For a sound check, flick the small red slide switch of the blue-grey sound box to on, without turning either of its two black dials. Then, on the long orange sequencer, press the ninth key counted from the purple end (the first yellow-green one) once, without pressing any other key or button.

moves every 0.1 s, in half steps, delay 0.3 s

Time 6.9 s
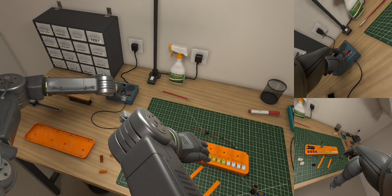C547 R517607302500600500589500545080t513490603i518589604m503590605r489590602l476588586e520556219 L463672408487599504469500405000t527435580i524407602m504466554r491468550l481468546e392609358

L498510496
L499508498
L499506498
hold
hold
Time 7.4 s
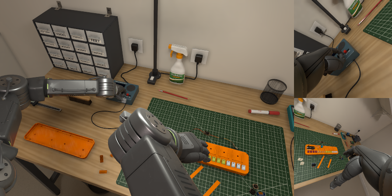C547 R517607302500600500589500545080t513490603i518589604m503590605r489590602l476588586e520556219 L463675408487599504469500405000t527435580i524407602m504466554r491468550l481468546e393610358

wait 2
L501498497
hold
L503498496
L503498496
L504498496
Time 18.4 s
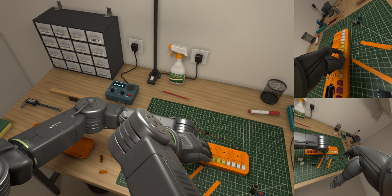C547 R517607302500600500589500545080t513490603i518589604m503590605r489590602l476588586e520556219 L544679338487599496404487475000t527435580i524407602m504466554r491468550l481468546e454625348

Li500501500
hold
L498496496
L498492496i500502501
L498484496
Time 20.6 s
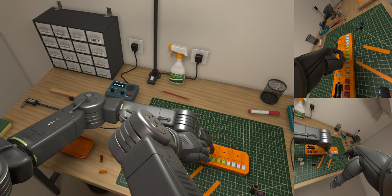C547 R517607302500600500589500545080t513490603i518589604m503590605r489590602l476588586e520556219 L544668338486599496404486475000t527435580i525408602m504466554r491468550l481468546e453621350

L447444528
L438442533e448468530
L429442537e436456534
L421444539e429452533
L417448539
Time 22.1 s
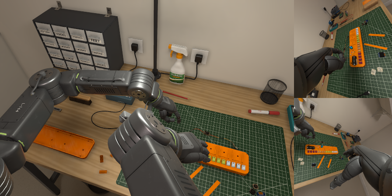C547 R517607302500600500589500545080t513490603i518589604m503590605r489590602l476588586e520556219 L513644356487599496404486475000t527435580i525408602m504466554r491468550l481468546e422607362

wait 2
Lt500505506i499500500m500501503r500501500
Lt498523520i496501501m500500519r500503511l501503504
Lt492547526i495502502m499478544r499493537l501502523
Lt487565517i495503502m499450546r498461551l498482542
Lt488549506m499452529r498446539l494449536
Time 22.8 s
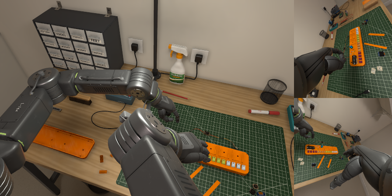C547 R517607302500600500589500545080t513490603i518589604m503590605r489590602l476588586e520556219 L512644356486599496404486475000t527437583i524408602m504467556r492469550l481468546e422607362

Lt492532497m500469507r499450514l494447517
Lt496515496m500484499l498462497
Lt499507498r500489498l500487495
Lm500494500r500496499l500494497
Lt500501500
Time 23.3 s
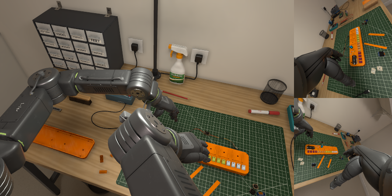C547 R517607302500600500589500545080t513490603i518589604m503590605r489590602l476588586e520556219 L512644356486599496404486475079t514506605i518411604m504418606r490417604l476422590e422607362

hold
hold
hold
hold
hold
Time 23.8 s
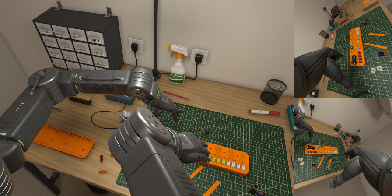C547 R517607302500600500589500545080t513490603i518589604m503590605r489590602l476588586e520556219 L512644356486599496404486475081t513511603i518411604m503410605r490410602l476412586e422607362

hold
hold
hold
hold
hold
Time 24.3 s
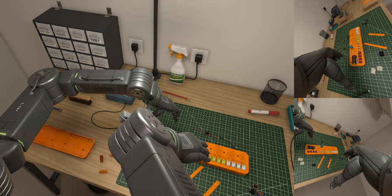C547 R517607302500600500589500545080t513490603i518589604m503590605r489590602l476588586e520556219 L512644356486599496404486475081t513511603i518411604m503410605r490410602l476412586e422607362

done
